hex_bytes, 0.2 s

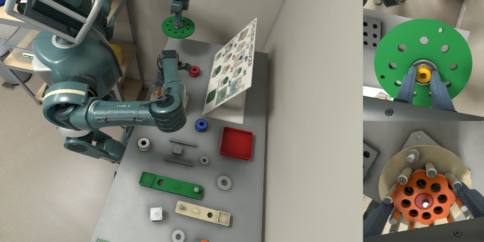R -28 789 606, 0 100 0, 60 0 -80, 105. L 6 679 958, 0 100 -1, 25 1 97, 23. Base. Camera 883, 3 86 51, 100 -3 0

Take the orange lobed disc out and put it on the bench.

8037F98018057F67F529E800800800800800800DEC800800800
